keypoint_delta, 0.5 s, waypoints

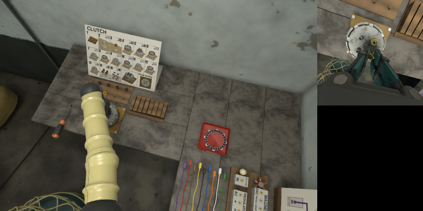R -270 952 374, 0 100 0, 97 0 -25, 14. Base. Camera 1071, 0 91 40, 100 0 0

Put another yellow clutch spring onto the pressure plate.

R500512500486500505515500497 B500500500
